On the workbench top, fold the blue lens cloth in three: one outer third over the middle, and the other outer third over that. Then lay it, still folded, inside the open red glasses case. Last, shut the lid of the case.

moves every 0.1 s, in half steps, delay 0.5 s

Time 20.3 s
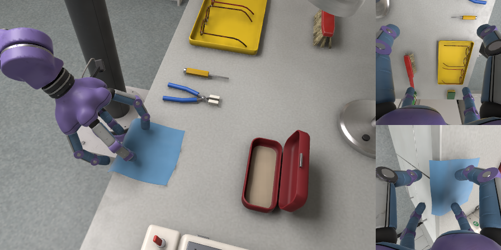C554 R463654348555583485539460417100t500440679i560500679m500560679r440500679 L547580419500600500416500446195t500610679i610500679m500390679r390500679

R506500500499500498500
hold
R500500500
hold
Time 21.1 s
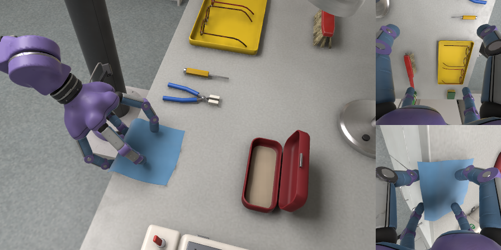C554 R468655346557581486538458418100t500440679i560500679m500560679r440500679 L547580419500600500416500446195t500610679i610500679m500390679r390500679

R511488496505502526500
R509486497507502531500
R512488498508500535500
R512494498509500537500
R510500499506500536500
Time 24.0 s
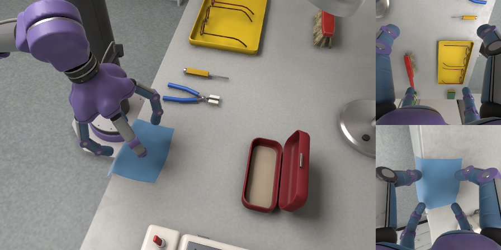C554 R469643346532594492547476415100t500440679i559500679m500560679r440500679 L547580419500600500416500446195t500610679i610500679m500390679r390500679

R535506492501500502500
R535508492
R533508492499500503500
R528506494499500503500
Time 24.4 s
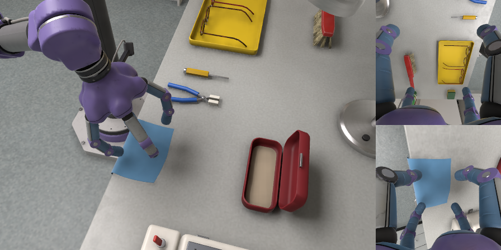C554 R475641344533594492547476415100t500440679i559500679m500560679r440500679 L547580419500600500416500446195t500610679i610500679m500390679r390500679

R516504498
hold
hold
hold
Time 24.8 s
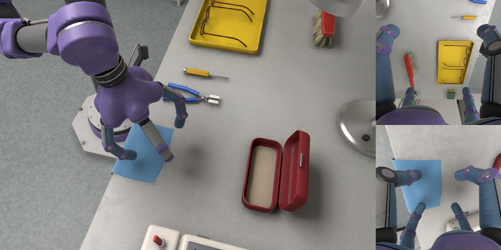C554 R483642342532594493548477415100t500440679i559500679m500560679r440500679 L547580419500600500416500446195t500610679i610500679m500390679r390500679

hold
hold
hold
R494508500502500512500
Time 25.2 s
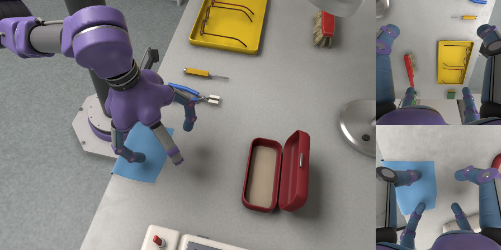C554 R486643342531595493548478415100t500440679i559500679m500560679r440500679 L547580419500600500416500446195t500610679i610500679m500390679r390500679

R488516502505500520500
R491520503504500516500
R492522501501500510500
hold
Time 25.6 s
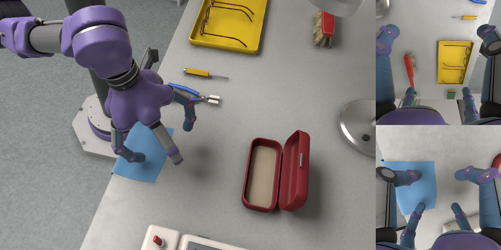C554 R486643342531595492548477415100t500440679i559500679m500560679r440500679 L547580419500600500416500446195t500610679i610500679m500390679r390500679

R500506500
hold
hold
Rr499500500
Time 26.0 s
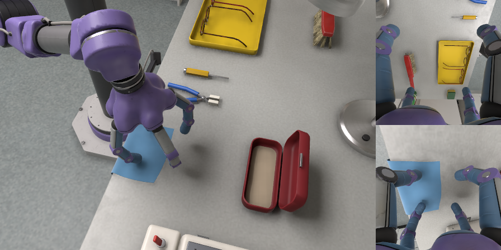C554 R484646342522597495550484415100t500440679i559500679m500560679r440500679 L547580419500600500416500446195t500610679i610500679m500390679r390500679

R501506502
R503506501
R503508501r499500500
hold
hold
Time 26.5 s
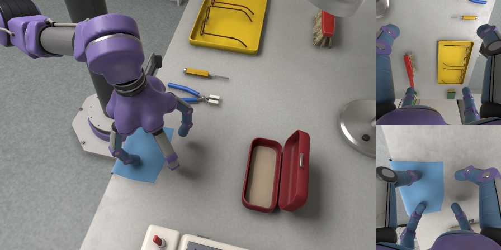C554 R484648342519598495550485415100t500440679i559500679m500560679r441500679 L547580419500600500416500446195t500610679i610500679m500390679r390500679

R506506500
R514506497t500499500
R520506497r499501500
R520506497499498498500
R520504497
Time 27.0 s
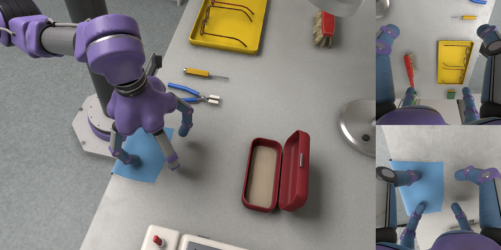C554 R484648342519598495550486415100t500441679i559500679m500560679r440500679 L547580419500600500416500446195t500610679i610500679m500390679r390500679

R522504496t500500501
R522504496499498496500
R520504497r500501501
R516506498499498498500
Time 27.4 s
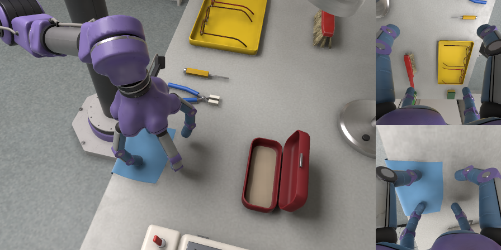C554 R486648342519598495550486415100t500440679i559500679m500560679r440499679 L547580419500600500416500446195t500610679i610500679m500390679r390500679

R508506499t500501500r501500500
R504506501r501500500
hold
Rr501500500
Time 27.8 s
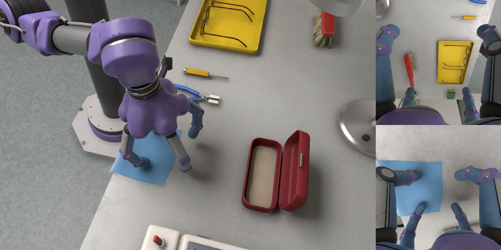C554 R490648341519598496552486416101t500440679i559500679m500560679r439500679 L547580419500600500416500446195t500610679i610500679m500390679r390500679

hold
Rt500501500r502500500
hold
R506506500499498496500
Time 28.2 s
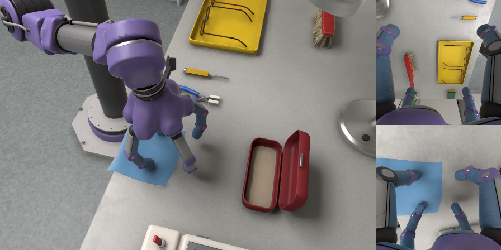C554 R492648340519598496553487416101t500439679i559500679m500560679r439500679 L547580419500600500416500446195t500610679i610500679m500390679r390500679

R511504500499494496500t500499500i503500500m500502500r498500500
R511498500t500498500
R506492500499498498500r497500500
R494480502
R482472504499502498500
R463484509499502496500
R445496513499504496500
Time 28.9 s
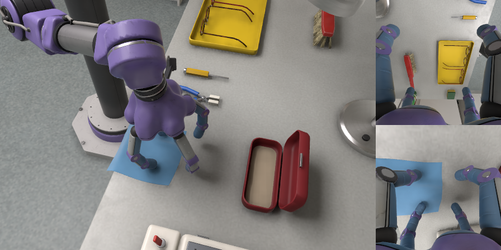C554 R493648340519598496554486417101t500440679i560500679m500560679r441500679 L547580419500600500416500446195t500610679i610500679m500390679r390500679

R436504517501504496500
R435506515501504496500
R435506515501504497500
R437506514501504496500
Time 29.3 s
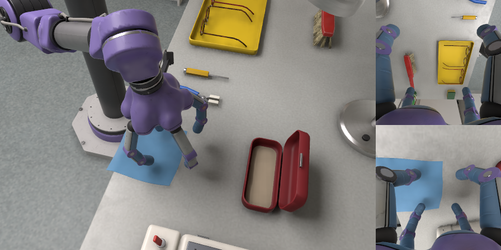C554 R491643341521598496554485417104t500438679i562500679m500562678r438500679 L547580419500600500416500446195t500610679i610500679m500390679r390500679

R441510513501504491500
R449518512500502487500
R463526509497502480500
R477530506494500472500
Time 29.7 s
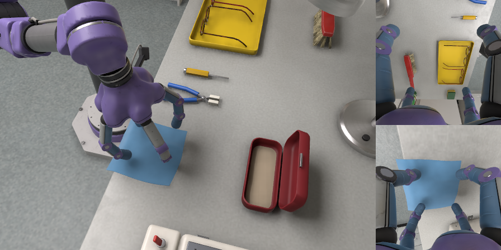C554 R478644344524597494551482416104t500438679i562500679m500562678r438500679 L547580419500600500416500446195t500610679i610500679m500390679r390500679

R484530504496498470500
R492530501496498470500
R501524497495500474500
R509514495496500484500
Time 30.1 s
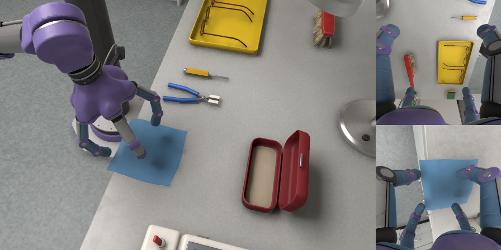C554 R467646347529595492548478415104t500438679i562500679m500562678r438500679 L547580419500600500416500446195t500610679i610500679m500390679r390500679

R517506494499500492500
R521502493499500496500
R521500494
R520498495501500502500
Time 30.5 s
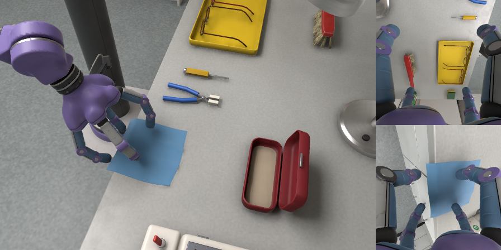C554 R465653348549587487542464416104t500438679i562500679m500562678r438500679 L547580419500600500416500446195t500610679i610500679m500390679r390500679

R516496496502500512500
R512496498506500523500
R512492498507500531500
R512488498508500535500
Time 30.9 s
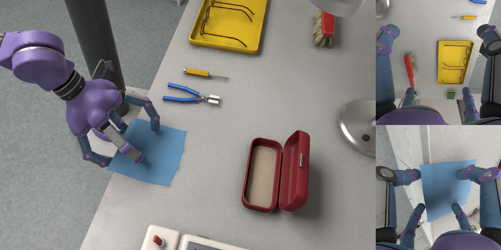C554 R468654347553584486540461417104t500438679i562500679m500562678r438500679 L547580419500600500416500446195t500610679i610500679m500390679r390500679

R512488498508502533500
R510488499506502528500
R506492500502500518500
R504496499
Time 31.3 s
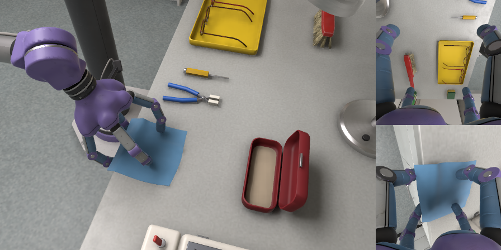C554 R471654346544589489544468416105t500437679i562500679m500562678r438500679 L547580419500600500416500446195t500610679i610500679m500390679r390500679

Rt500502499
hold
Rr501501500
R502500499501500502500t500503500
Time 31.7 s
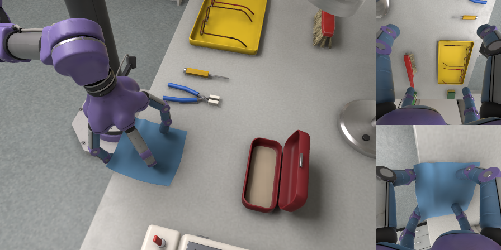C554 R472651346525597494549483415105t500437679i562500679m500562678r437500679 L547580419500600500416500446195t500610679i610500679m500390679r390500679

R502502499503502508500
R502502499503502514500
R500502500502500512500
R496502501
R488504502501500504500
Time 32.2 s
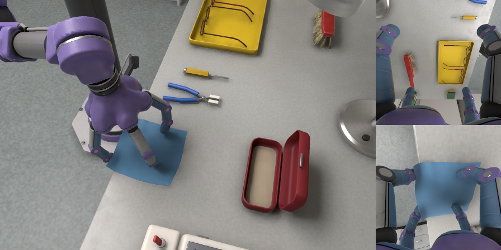C554 R472651346523597494550483415105t500437678i562500679m500562678r437500679 L547580419500600500416500446195t500610679i610500679m500390679r390500679

R484504504i500499500
R484504504t500499500
R484504504i500498500
R484504504m499500501
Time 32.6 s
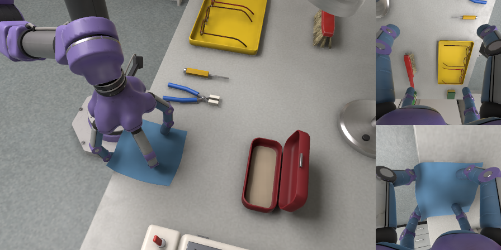C554 R472652346516599496550488414104t500438679i562501679m500562678r438500679 L547580419500600500416500446195t500610679i610500679m500390679r390500679

R484504504t500499500
hold
R494504500
Ri499500500
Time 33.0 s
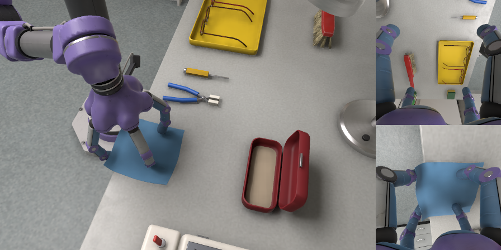C554 R470651347515599496550489414103t500439679i563501679m500562678r438500679 L547580419500600500416500446195t500610679i610500679m500390679r390500679

Ri499501500m498498500
hold
R496504501
R490504501m498497500
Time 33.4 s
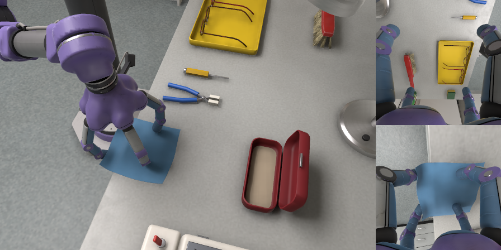C554 R467651347515599496550489414106t500438679i563499679m501564679r438500679 L547580419500600500416500446195t500610679i610500679m500390679r390500679

R490500501499500496500
R494496500498500488500
R500488500496500484500
R502484499496500484500m501501499
R508478497497500486500
R512476498498500488500m501501500
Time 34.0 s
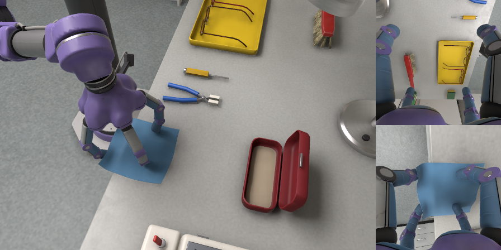C554 R466651347515599496551489414106t500438679i562500679m500563679r438500679 L547580419500600500416500446195t500610679i610500679m500390679r390500679

R518476496499500492500
R520478495500500494500
R523480494
R526486495499500498500
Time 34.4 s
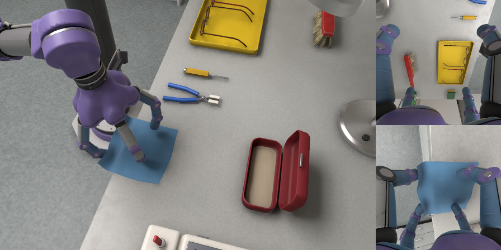C554 R466649347524597493549482415103t500438679i562500679m499561679r438500679 L547580419500600500416500446195t500610679i610500679m500390679r390500679

R530490494
R530492494
R531496493
R533500492
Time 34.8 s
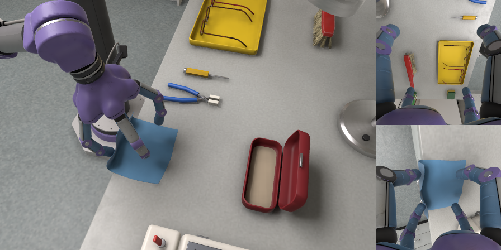C554 R470644346530595492548478415105t500438679i562500679m500562679r438500679 L547580419500600500416500446195t500610679i610500679m500390679r390500679

R533502490
R533506492501500502500
R533508492
R533508492499500503500
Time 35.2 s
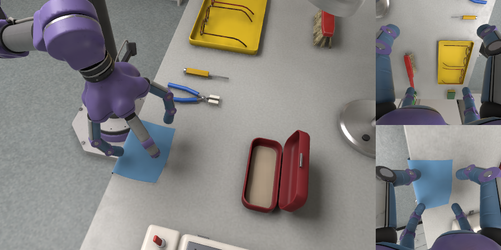C554 R476642345531595492548477415105t500438679i562500679m500562679r438500679 L547580419500600500416500446195t500610679i610500679m500390679r390500679

R522506496
R510502499
hold
hold
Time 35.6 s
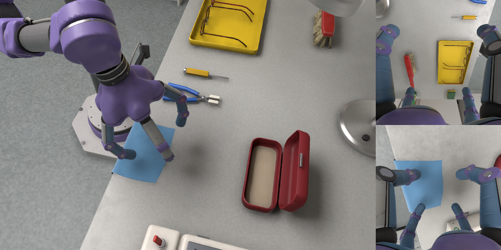C554 R483642343531595493548478415105t500438679i562500679m500562679r438500679 L547580419500600500416500446195t500610679i610500679m500390679r390500679

hold
hold
hold
hold
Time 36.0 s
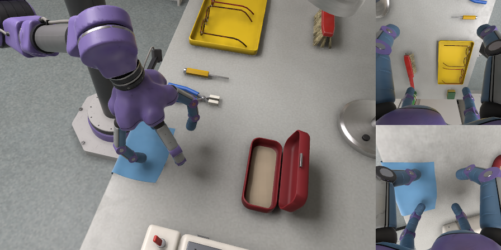C554 R488643342529595493548479415105t500438679i562500679m500562679r438500679 L547580419500600500416500446195t500610679i610500679m500390679r390500679

hold
R498502501501500502500t500501500i499500500m500499500r501500500
R489508500503500509500m500498500r502500500
R481514500504500518500
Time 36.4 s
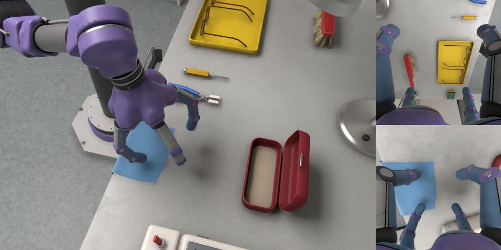C554 R488643342530595492548478415105t500438679i562500679m500562679r438500679 L547580419500600500416500446195t500610679i610500679m500390679r390500679

R484518502503500514500i499500500
R490522501501500508500t500501500i498500500m500498500r501500500
Rt500504500i496500500m500497500r503500500
R500506500t500501500i499500500m500498500r502500500
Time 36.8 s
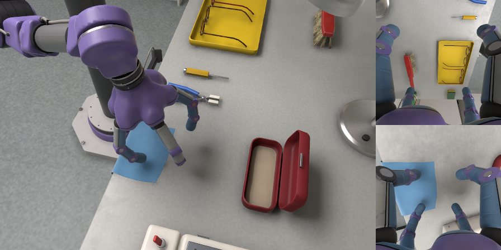C554 R487644342528596493548479415104t500438679i562500679m500562679r438500679 L547580419500600500416500446195t500610679i610500679m500390679r390500679

Rt500501500i499500500m500498500r502500500
Rt500501500i499500500m500498500r502500500
hold
hold
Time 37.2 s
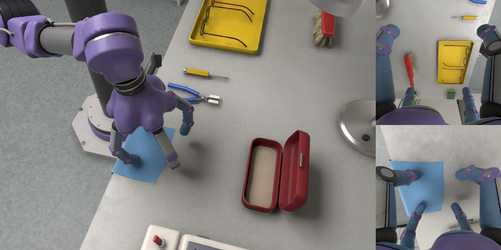C554 R484647342520598494550485415101t500439679i561500679m500560679r440500679 L547580419500600500416500446195t500610679i610500679m500390679r390500679

Ri499500500m500499499
R500504500500500500500i499500500r501500500
R500506500
Rt500501500
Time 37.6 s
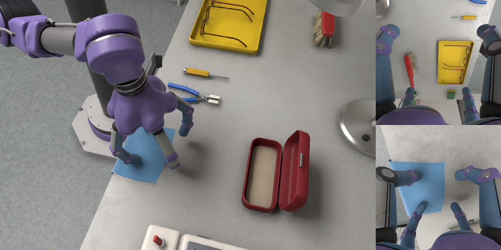C554 R484648342520598495550485415097t500441679i559500679m500558679r442500679 L547580419500600500416500446195t500610679i610500679m500390679r390500679

R502508499
R506508500r501499500
R514506497
R520506497
R522506496
R522504496
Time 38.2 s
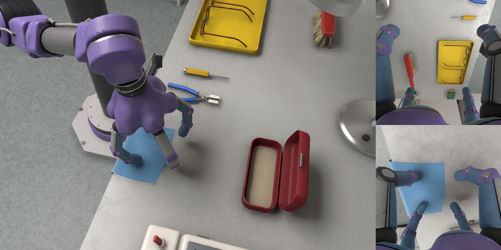C554 R484648342519598495550486415095t500442678i558500679m500556678r443501679 L547580419500600500416500446195t500610679i610500679m500390679r390500679

R522504496
R522504496499498498500
R522504496
R518504496i499500500m500499500
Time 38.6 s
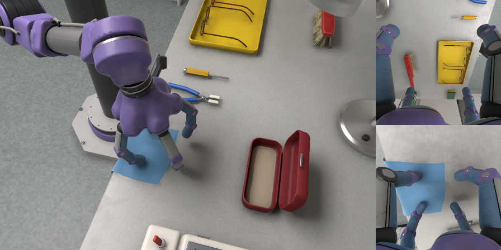C554 R486648342519598495550486415094t500442678i558500679m500556678r444499679 L547580419500600500416500446195t500610679i610500679m500390679r390500679

hold
hold
Rr501501500
hold
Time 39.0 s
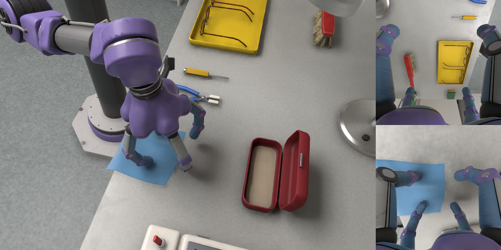C554 R490648341519598496551486415094t500442678i558500679m500556678r444499679 L547580419500600500416500446195t500610679i610500679m500390679r390500679

hold
R499504503499496498500t500501500
R495504504499492498500
R495502504499492498500t500499500m500501500r499500500
R499496503499494498500t500497501i502500500m500503501r497499501
R501484502t500496501i503500500m500504501r496499501
R494474502r496500500
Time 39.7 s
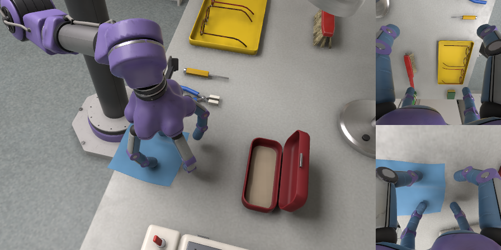C554 R492648340519598496551486415093t500442678i557500679m500555678r444500678 L547580419500600500416500446195t500610679i610500679m500390679r390500679

R476478504499502498500m500502500
R457490509499502496500
R445500513501504496500
R442502516501504496500
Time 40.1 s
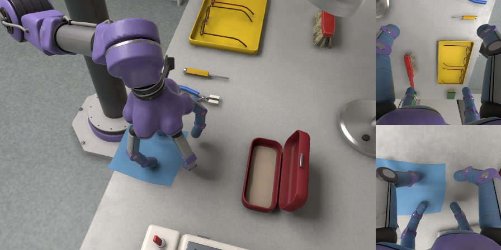C554 R492648341520598496555486418094t500443678i557500679m500556678r444500679 L547580419500600500416500446195t500610679i610500679m500390679r390500679

R440504515501504496500
R438504516501504496500
R440506515501504496500
R441510513502504493500
